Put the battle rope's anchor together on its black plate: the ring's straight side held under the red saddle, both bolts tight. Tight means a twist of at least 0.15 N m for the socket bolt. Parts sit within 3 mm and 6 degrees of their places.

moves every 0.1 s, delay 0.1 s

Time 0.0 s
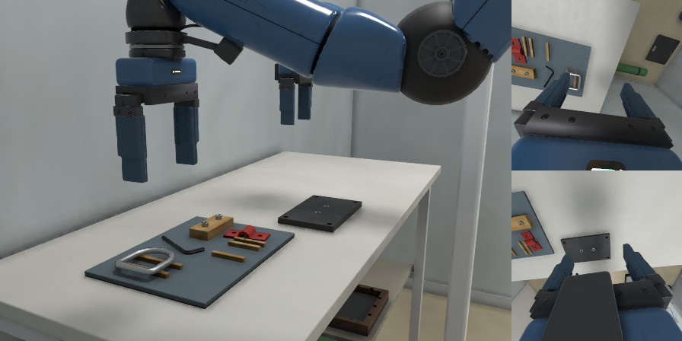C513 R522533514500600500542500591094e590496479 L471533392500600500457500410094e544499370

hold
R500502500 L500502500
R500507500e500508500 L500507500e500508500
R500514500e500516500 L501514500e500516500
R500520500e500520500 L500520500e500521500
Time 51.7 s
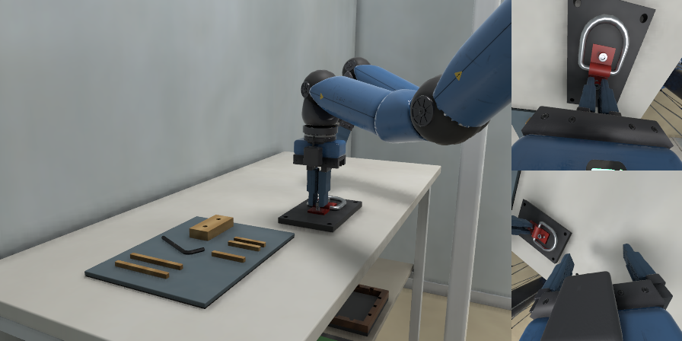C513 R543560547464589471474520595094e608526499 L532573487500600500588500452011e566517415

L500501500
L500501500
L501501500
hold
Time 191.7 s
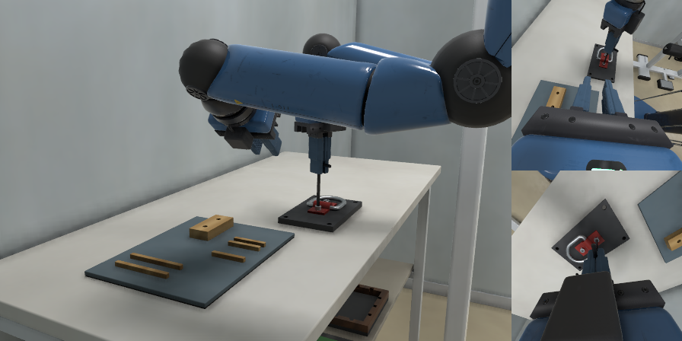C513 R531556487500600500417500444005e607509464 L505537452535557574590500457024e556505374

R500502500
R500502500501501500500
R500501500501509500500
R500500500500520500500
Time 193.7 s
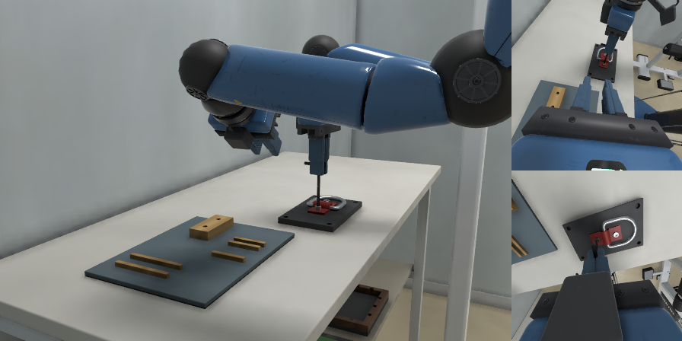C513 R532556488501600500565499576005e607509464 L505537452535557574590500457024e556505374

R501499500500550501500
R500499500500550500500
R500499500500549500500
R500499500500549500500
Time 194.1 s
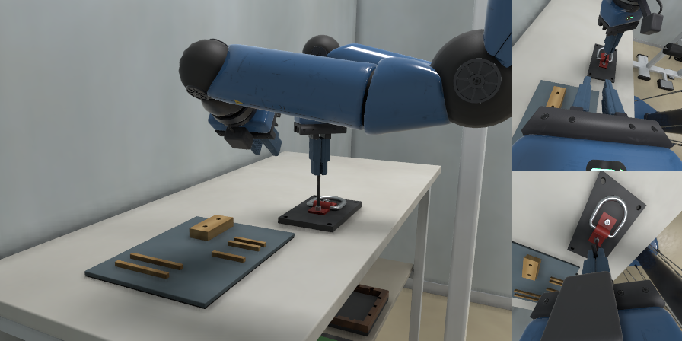C513 R532556487500600500600500501005e607509464 L505537452535557574590500457024e556505374

R501499501500548501500
R501499501500544501500
R500499501500533500500
R500499500501520500500
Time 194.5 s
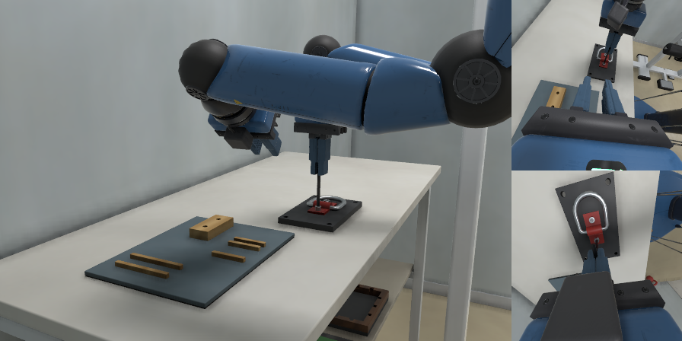C513 R532556487500600499583500444005e607509464 L505537452535557574590500457024e556505374

R500499500501509500500
R500499500501503500500
hold
hold
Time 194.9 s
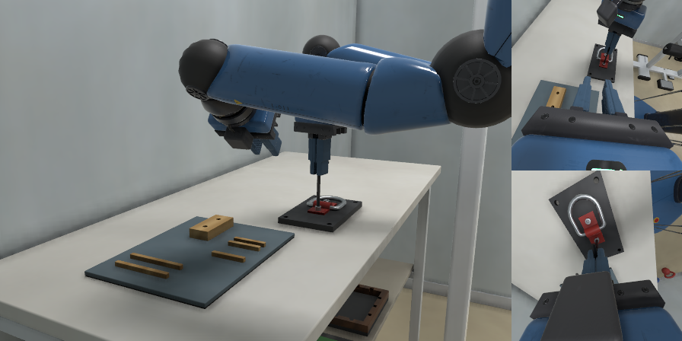C513 R532556487500600500575500434005e607509464 L505537452535557574590500457024e556505374

R499499501500506500500
R499499500500513500500
R500499499501516501500
R501499499501515501500
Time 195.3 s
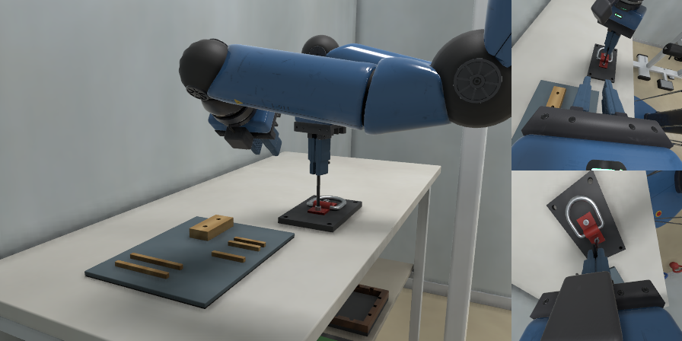C513 R532556487500600500563500423005e607509464 L505537452535557574590500457024e556505374

R500499500500509500500
hold
hold
hold
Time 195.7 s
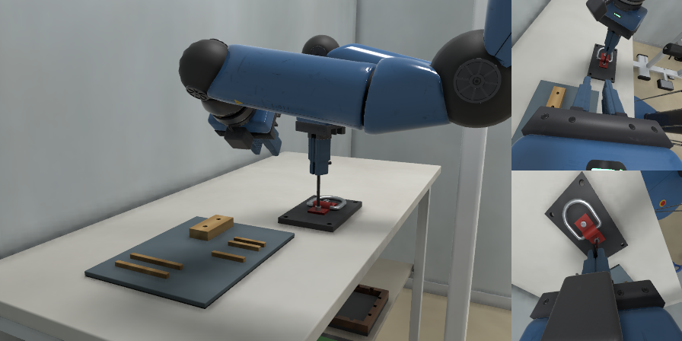C513 R532556487500600500557500418005e607508464 L505537452535557574590500457024e556505374

R501499500500507501500
R501499500500513501500
R500499500500515500500
R500500500500515500500
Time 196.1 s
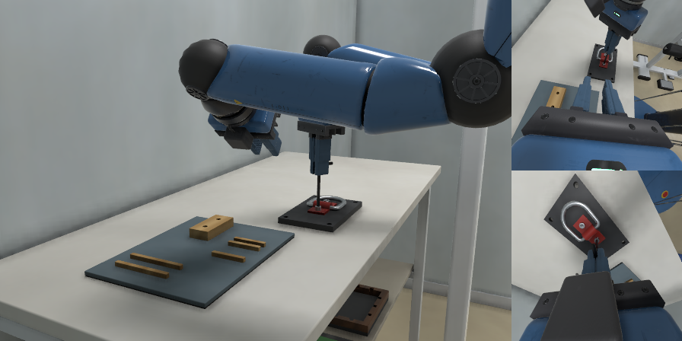C513 R532556487500600500543500410005e607509464 L505537452535557574590500457024e556505374

R500500501500509500500
hold
hold
R500500500501507500500
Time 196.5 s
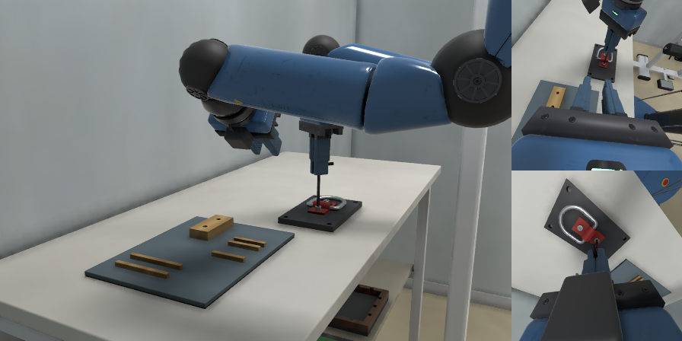C513 R532556487500600499536499407005e607509464 L505537452535557574590500457024e556505374

R500500500501514500500
R501500500501516501500
R501500501500514501500
R500500501500509500500
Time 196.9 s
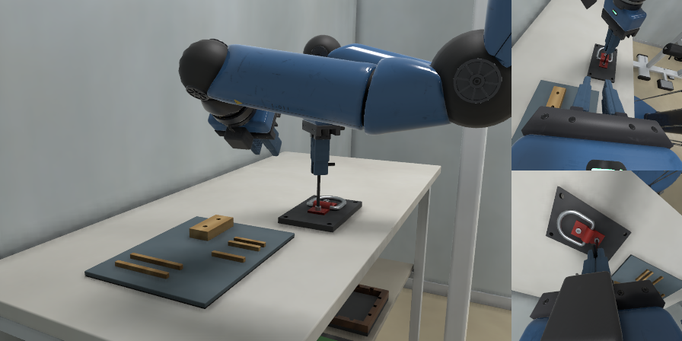C513 R532556487499600500517500401005e607509464 L505537452535557574590500457024e556505374

hold
hold
R500499500501506500500
R500499500501513500500
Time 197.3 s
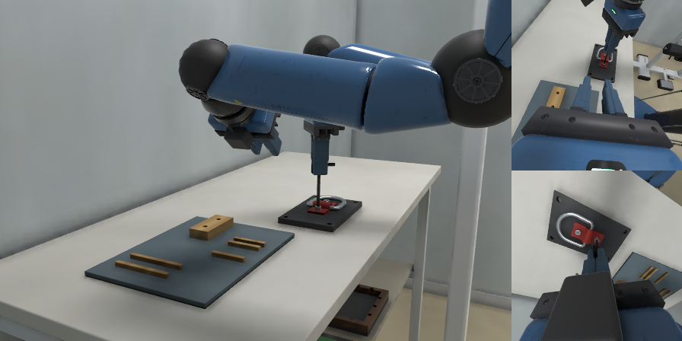C513 R531556487500600500508500400005e607509464 L505537452535557574590500457024e556505374

R500499500500516500500
R500499500500515500500
R500499499501509500500
hold
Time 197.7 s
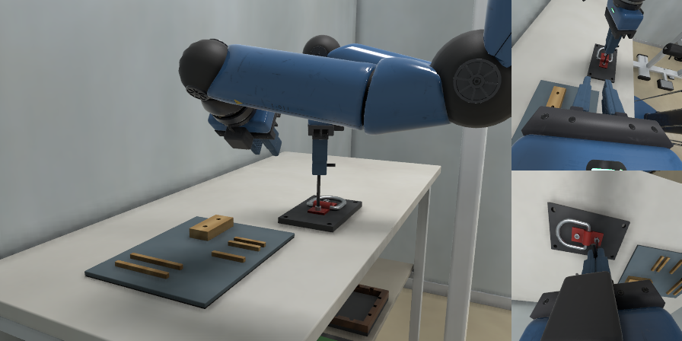C513 R531556487500600500489500401005e607509464 L505537452535557574590500457024e556505374

hold
hold
R501499500500498501500
R501499500500496501500
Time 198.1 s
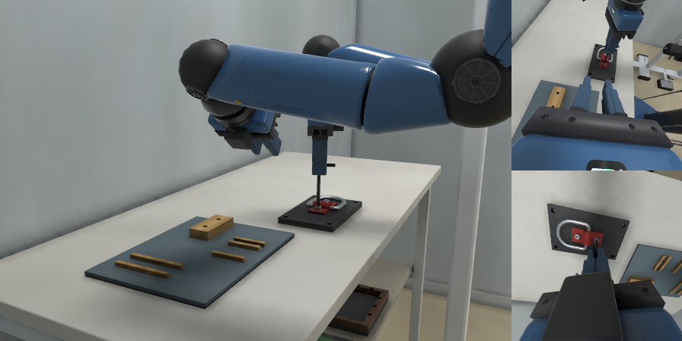C513 R531556487499600500489500401005e607509463 L505537452535557574590500457024e556505374

R500498500500497500500
R499497500
R499497500
R500497501
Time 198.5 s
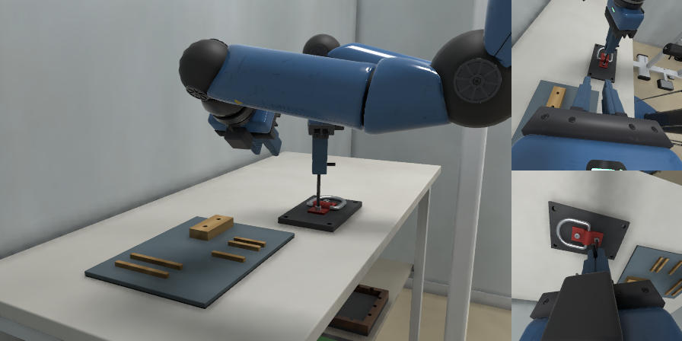C513 R531556487500600500492500400005e607509464 L505537452535557574590500457024e556505374

R500496501
R500497501500499501500
R501499499500490500500
R501500500500478500500
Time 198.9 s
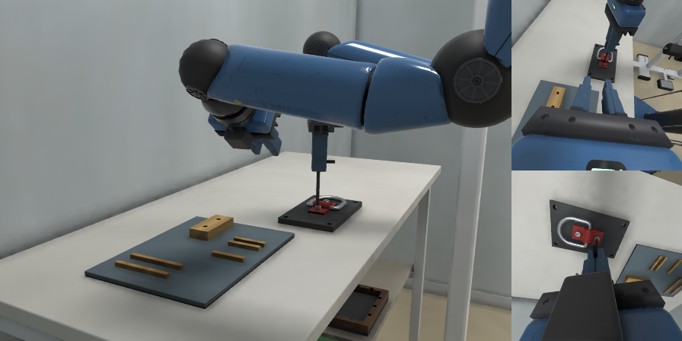C513 R531555487499600500498500400005e607509464 L505537452535557574590500457024e556505374

R501500500500464500500
R500499500500453499500
R499499499500449499500
R500500499500448500500
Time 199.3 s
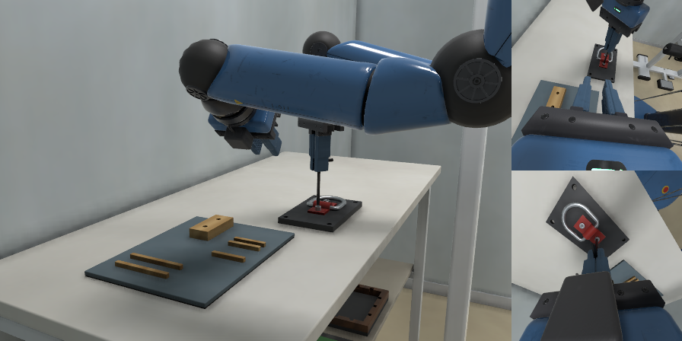C513 R532555487500600500560500420005e607508464 L505537452535557574590500457024e556505374

R501500499500447500500
R501499500500448500500
R500500500500448500500
R500500500500448500500
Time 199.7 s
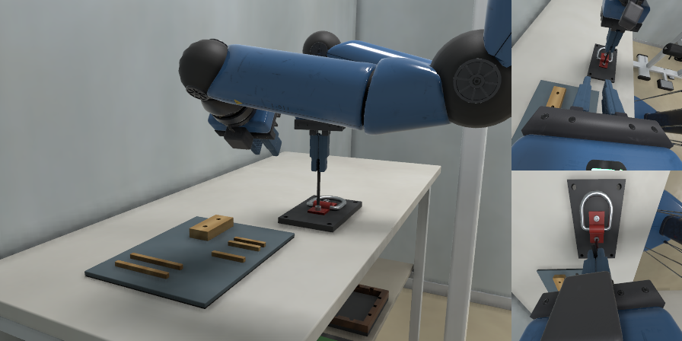C513 R532555487500600500598500479005e607509464 L505537452535557574590500457024e556505374

R500500500500448500500
R500500500500447500500
R500500500500447500500
R499499500500448499500
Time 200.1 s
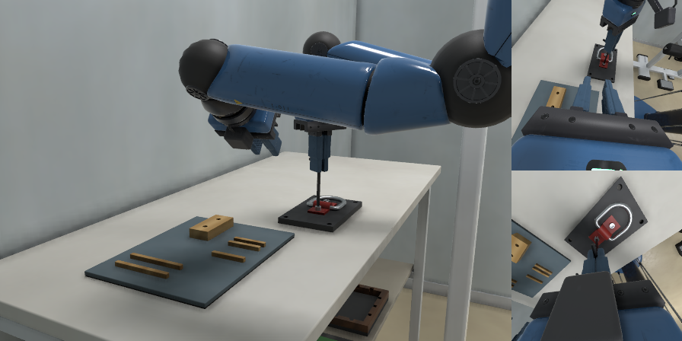C513 R532555488500600500577500564005e607509464 L505537452535557574590500457024e556505374

R499499500500448499500
R501500500500450500500
R501500500500463501500
R500500500500477500500
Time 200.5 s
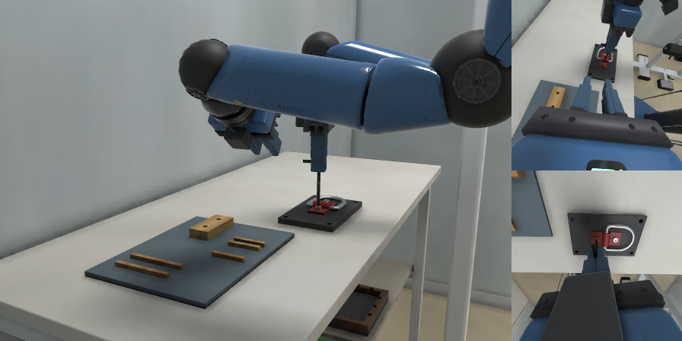C513 R532555488500600500521500598005e607508464 L505537452535557574590500457024e556505374

R501500500500489500500
R500501500500497500500
R500501500
hold
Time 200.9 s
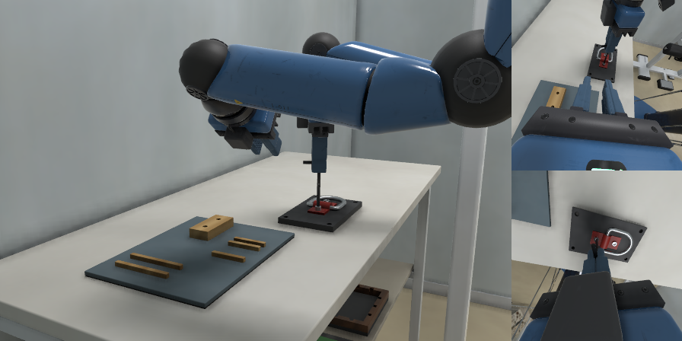C513 R532555488501600500507500600005e607508464 L505537452535557574590500457024e556505374

hold
R500501499
hold
hold
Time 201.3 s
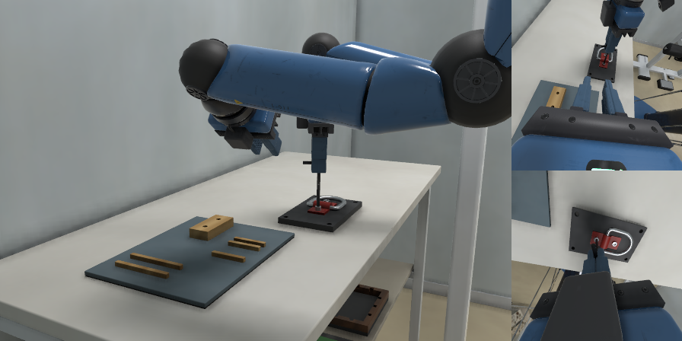C513 R532555488501600500507500600005e607508464 L505537452535557574590500457024e556505374

hold
hold
hold
hold
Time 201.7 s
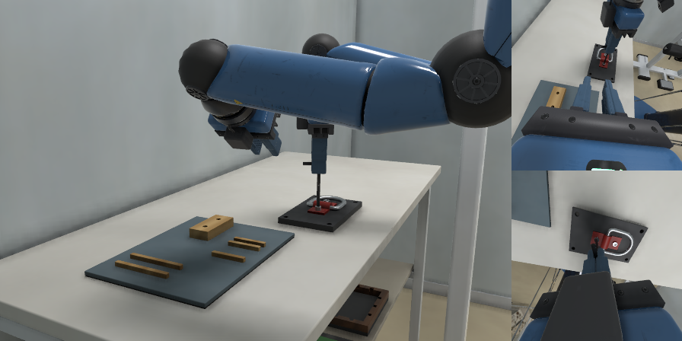C513 R532556488501600500507500600005e607509464 L505537452535557574590500457024e556505374

R500500500
R500501500
hold
R500501500
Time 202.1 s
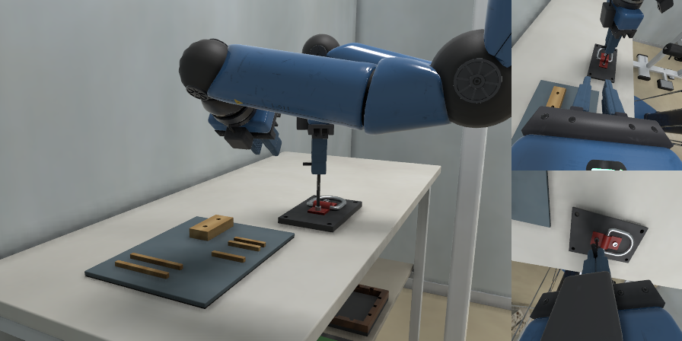C513 R532556488501600500507500600005e607508464 L505537452535557574590500457024e556505374

hold
R500500500500502500500
R500499500500505500500
R500500500500507500500
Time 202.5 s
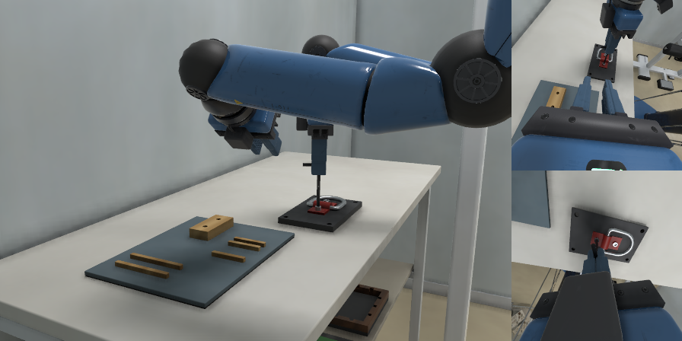C513 R532556488501600500510500599005e607508464 L505537452535557574590500457024e556505374

R500500501500507500500
R500500501500507500500
R500500500500507500500
hold
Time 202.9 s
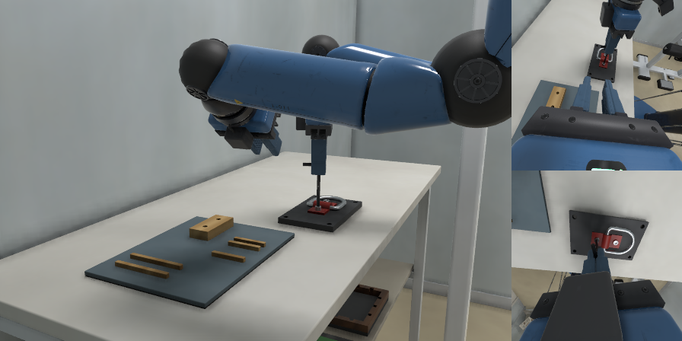C513 R532556488501600500519500598005e607508464 L505537452535557574590500457024e556505374

R500500500500502500500
hold
hold
R500500500500503500500
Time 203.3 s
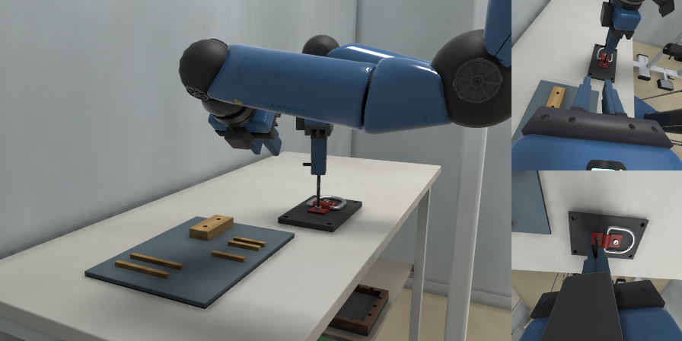C513 R532556488501600500521500598005e607508464 L505537452535557574590500457024e556505374

R500499500500506500500
R500499500500507500500
R500499500500506500500
hold
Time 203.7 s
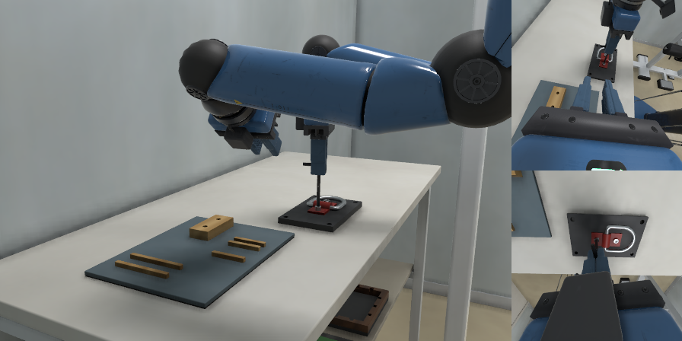C513 R532556488501600500528500596005e607509464 L505537452535557574590500457024e556505374

hold
R500499501499500500500
R500500501499498500500
R501500500500496500500
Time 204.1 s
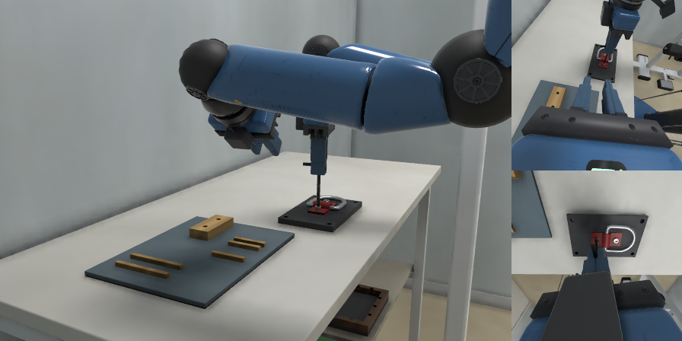C513 R532556488500600500528500596005e607509464 L505537452535557574590500457024e556505374

R500500500500496500500
R500499500500497500500
R500498500
R500496499
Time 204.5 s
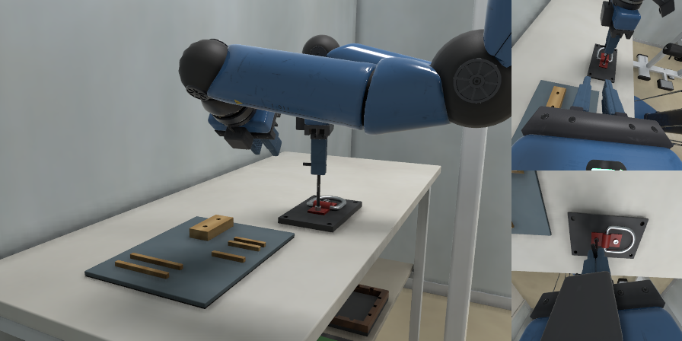C513 R532556488500600500523500597005e607509464 L505537452535557574590500457024e556505374

R500495499
R501494500
R501494500
R501495500
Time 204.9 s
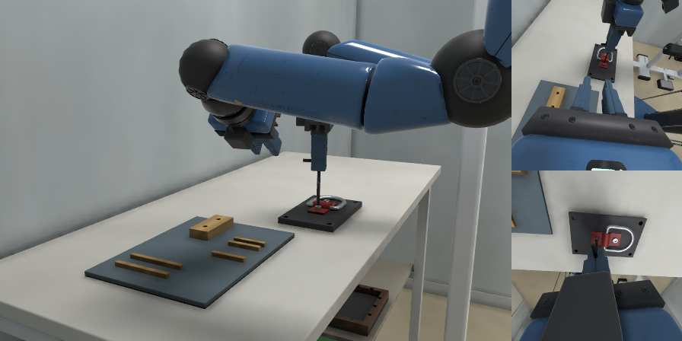C513 R532554488500600500523500597005e607508464 L505537452535557574590500457024e556505374

R500495500
R498494499499501500500
R497491498498501501500
R496488495496501502500
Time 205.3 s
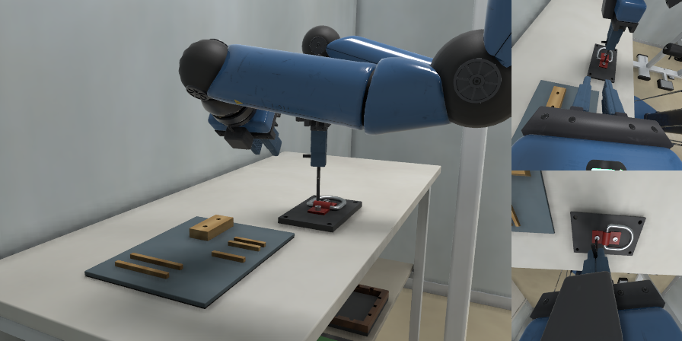C513 R531552488500600499524501597005e606508464 L505537452535557574590500457024e556505374

R493487493493502502500
R491487491491503503500
R489489489490503504500
R487490487489504504500
